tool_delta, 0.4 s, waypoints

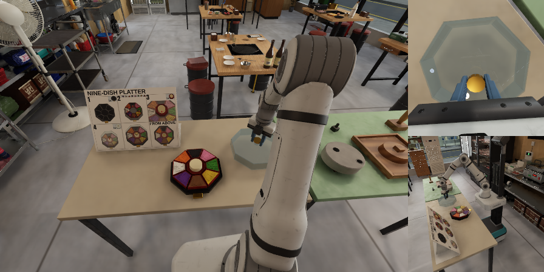R 249 596 566, 0 100 0, 77 0 -64, 33. Base. Camera 1486, 0 71 71, 100 0 0

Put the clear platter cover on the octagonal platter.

R488492443500500500492 B500500500
